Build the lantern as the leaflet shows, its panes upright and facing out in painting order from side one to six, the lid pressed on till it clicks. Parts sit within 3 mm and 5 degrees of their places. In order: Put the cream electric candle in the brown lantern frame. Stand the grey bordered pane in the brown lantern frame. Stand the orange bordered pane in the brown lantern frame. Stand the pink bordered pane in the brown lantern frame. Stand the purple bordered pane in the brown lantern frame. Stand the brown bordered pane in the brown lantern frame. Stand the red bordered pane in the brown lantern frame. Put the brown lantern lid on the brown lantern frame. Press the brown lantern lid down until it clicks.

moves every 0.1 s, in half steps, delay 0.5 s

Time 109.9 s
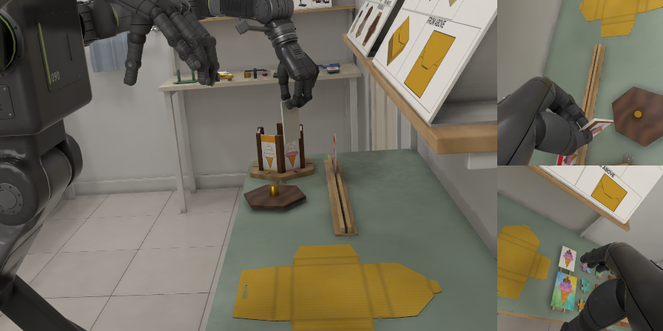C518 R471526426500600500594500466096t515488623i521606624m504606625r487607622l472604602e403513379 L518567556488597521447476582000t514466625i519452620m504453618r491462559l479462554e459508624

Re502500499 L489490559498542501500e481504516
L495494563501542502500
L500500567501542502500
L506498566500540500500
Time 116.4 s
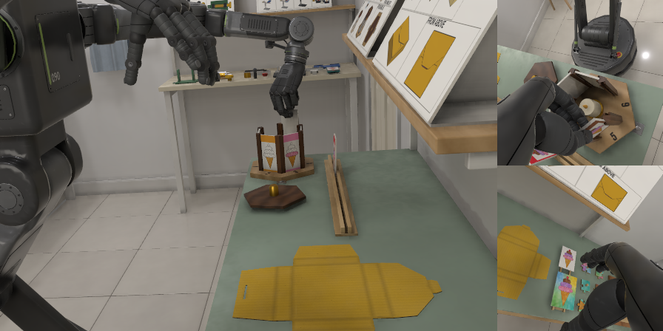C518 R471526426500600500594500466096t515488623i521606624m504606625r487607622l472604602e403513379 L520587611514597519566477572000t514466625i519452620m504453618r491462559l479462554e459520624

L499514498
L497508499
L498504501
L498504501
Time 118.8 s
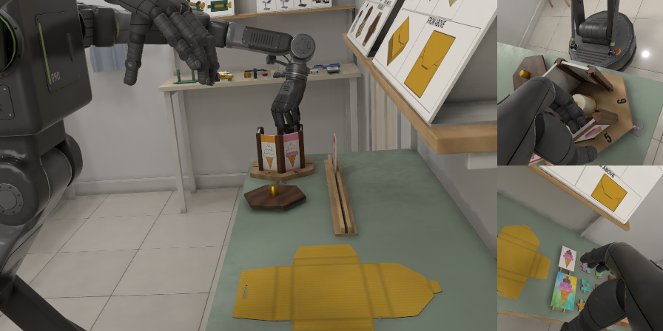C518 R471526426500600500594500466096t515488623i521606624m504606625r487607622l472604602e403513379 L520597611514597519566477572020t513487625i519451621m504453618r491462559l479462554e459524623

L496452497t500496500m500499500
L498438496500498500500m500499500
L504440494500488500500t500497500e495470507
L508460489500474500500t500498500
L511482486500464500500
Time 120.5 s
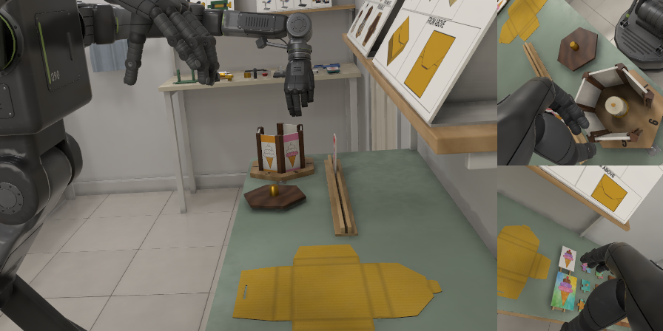C518 R471526426500600500594500466096t515488623i521606624m504606625r487607622l472604602e403513379 L525583603501597524513476596015t513483625i519451621m504454618r491462559l479462554e457519626

L515494486499460498500
L515494486499458498500
L517498485500458500500e502490499
L518500482500460500500
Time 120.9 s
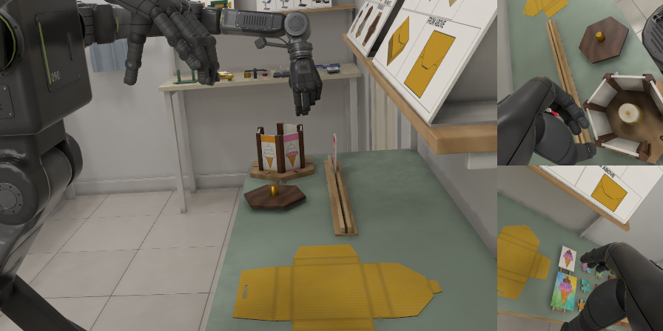C518 R471526426500600500594500466096t515488623i521606624m504606625r487607622l472604602e403513379 L527582600496597524486475596015t513483625i519451621m504454618r491462559l479462554e456518627

L522504480500460500500
L523508478502460499500
L524508477500458500500
L523508475499460498500
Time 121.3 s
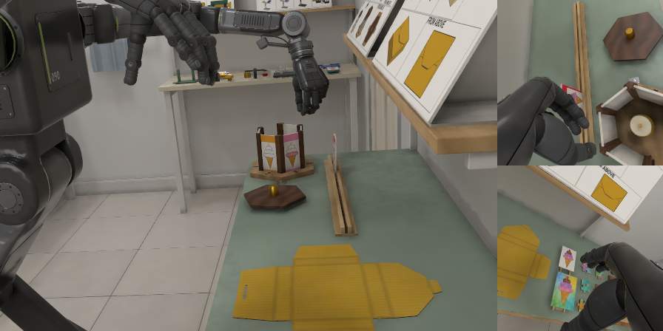C518 R471526426500600500594500466096t515488623i521606624m504606625r487607622l472604602e403513379 L530582597490597522461476589015t513483625i519451621m504454618r491462559l479462554e455517628

L523508478499460498500
L521510479502460499500
L523510478502458499500e515490481
L522508476500458500500
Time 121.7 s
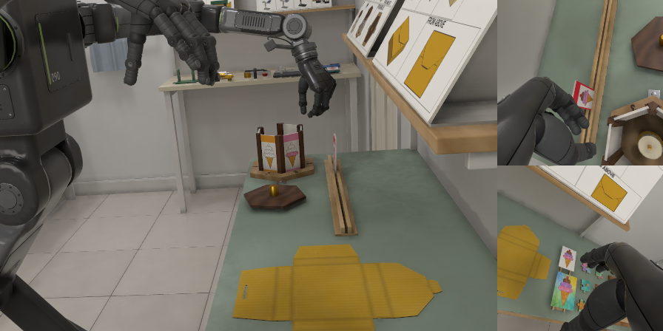C518 R471526426500600500594500466096t515488623i521606624m504606625r487607622l472604602e403513379 L535583593484597519439475575015t513483625i519451621m504454618r491462559l479462554e457516626

L523508478499458498500
L523508478499458498500
L523508480502460499500
L523508480500460500500
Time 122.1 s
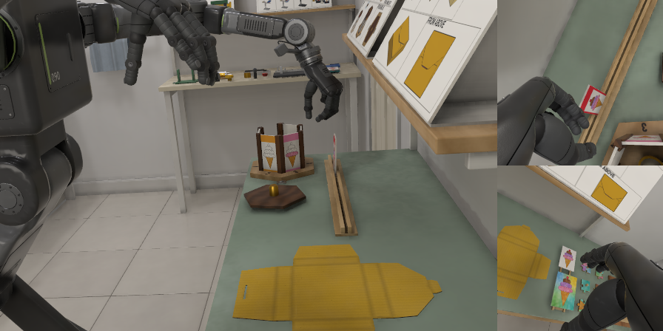C518 R471526426500600500594500466096t515488623i521606624m504606625r487607622l472604602e403513379 L539585588480597514421475556015t513483625i519451621m504454618r491462559l479462554e460516623

L522506480500462500500
L516506483500466500500
L513504485500474500500
L509502491502484499500
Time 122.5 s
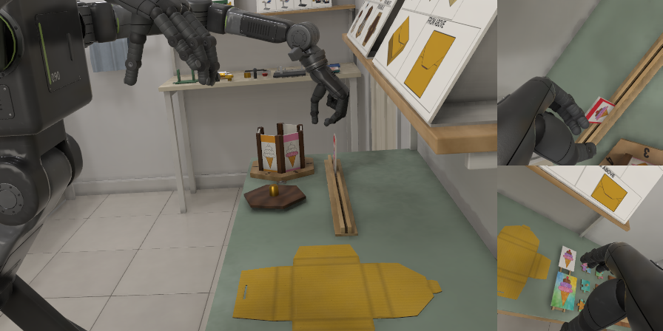C518 R471526426500600500594500466096t515488623i521606624m504606625r487607622l472604602e403513379 L543587584477597508409476533015t513483625i519451621m504454618r491462559l479462554e463515619

hold
L498500501500498500500
L496498502e500492500
hold
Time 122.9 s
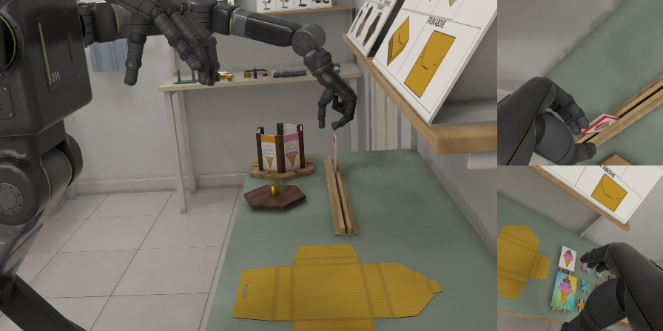C518 R471526426500600500594500466096t515488623i521606624m504606625r487607622l472604602e403513379 L547589580476597503404475512015t513483625i519451621m504454618r491462559l479462554e467515614

hold
hold
Li501503499
hold
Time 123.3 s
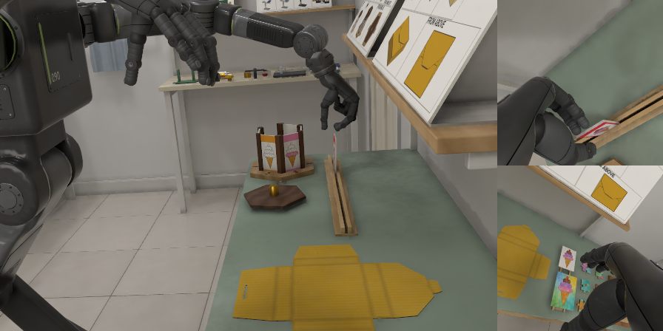C518 R471526426500600500594500466096t515488623i521606624m504606625r487607622l472604602e403513379 L548589580475597502404475509015t513483625i519451621m504454618r491462559l479462554e467515613

Li501503499
hold
hold
hold
hold
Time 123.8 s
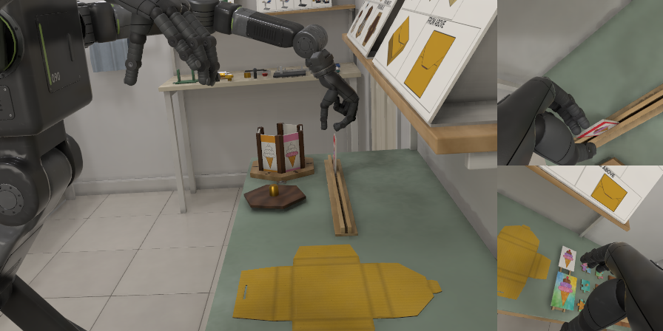C518 R471526426500600500594500466096t515488623i521606624m504606625r487607622l472604602e403513379 L548589579475597502404475509014t513483625i520453620m504454618r491462559l479462554e467514612

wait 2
L504502500
L509508500
L513516500
L512520501
L505524502
L500524500
L496524502
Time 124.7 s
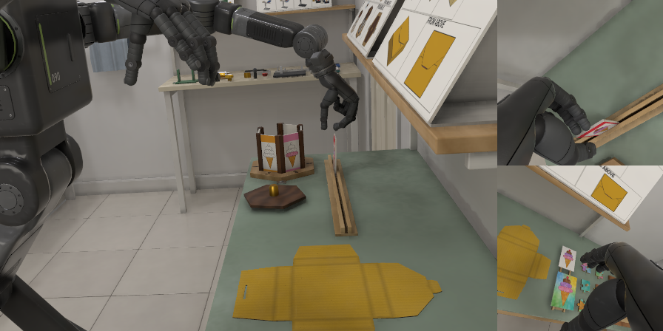C518 R471526426500600500594500466096t515488623i521606624m504606625r487607622l472604602e403513379 L548590579475597502404475509013t513483625i520455620m504454618r491462559l479462554e468515611

L494522501
L492518502
L489512501
L487506502
